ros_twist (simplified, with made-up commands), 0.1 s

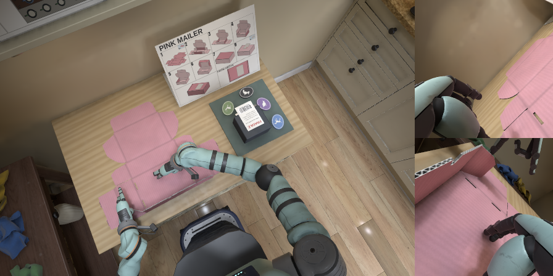R 462 26 883, 1 3 -100, 16 99 3, 81, tips 13 -9 102, 18 89 104, 3 90 105. L 427 209 956, 45 2 -89, -89 -3 -45, 63, tips 11 12 102, 13 -89 104, 5 -37 62. Base. Camera 262 -54 1940, 24 -12 -96, -45 -89 0

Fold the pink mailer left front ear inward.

right_twist: {linear: {x: 0.004, y: 0.001, z: -0.002}, angular: {x: 0.00, y: 0.00, z: 0.00}}
right_gripper: {position: 0.081}
right_thumb: {thumb_x: 0.000, thumb_y: 0.000, thumb_z: 0.000}
right_index: {index_x: 0.000, index_y: 0.000, index_z: 0.000}
right_middle: {middle_x: 0.000, middle_y: 0.000, middle_z: 0.000}
left_twist: {linear: {x: 0.025, y: -0.078, z: -0.001}, angular: {x: 0.00, y: 0.00, z: 0.00}}
left_gripper: {position: 0.060}
left_thumb: {thumb_x: 0.012, thumb_y: -0.006, thumb_z: 0.007}
left_index: {index_x: 0.000, index_y: 0.000, index_z: 0.000}
left_middle: {middle_x: 0.000, middle_y: 0.000, middle_z: 0.000}
cmd_vel: {linear: {x: 0.000, y: 0.000}, angular: {z: 0.00}}
